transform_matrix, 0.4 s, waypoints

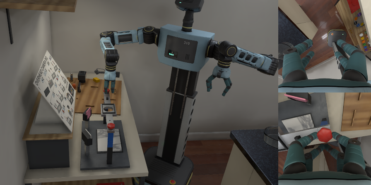R 456 -285 252, 0 0 -100, -90 -43 0, 30, tips 19 -23 130, 19 24 131, -19 5 130, -19 -5 130. L 362 300 400, 0 0 -100, 0 -100 0, 60, tips 19 38 131, 19 -38 131, -19 -37 131, -19 38 131. Base. Camera 1647 449 978, -81 -37 -46, -45 89 9
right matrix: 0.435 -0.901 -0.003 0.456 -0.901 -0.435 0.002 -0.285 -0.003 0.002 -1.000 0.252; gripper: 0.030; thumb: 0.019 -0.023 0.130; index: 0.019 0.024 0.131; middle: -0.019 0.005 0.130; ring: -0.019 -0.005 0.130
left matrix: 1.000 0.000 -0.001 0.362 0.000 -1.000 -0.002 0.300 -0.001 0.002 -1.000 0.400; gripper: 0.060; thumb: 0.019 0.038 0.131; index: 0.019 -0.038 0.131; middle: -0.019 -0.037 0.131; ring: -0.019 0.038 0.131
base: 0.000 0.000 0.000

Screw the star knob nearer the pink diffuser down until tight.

right matrix: 0.083 -0.997 -0.003 0.462 -0.997 -0.083 0.003 -0.283 -0.003 0.003 -1.000 0.253; gripper: 0.016; thumb: 0.019 -0.005 0.123; index: 0.019 -0.005 0.119; middle: -0.019 -0.019 0.113; ring: -0.019 0.019 0.115
left matrix: 1.000 0.000 0.000 0.361 0.000 -1.000 -0.003 0.300 0.000 0.003 -1.000 0.400; thumb: 0.019 0.039 0.131; index: 0.019 -0.037 0.131; middle: -0.019 -0.038 0.131
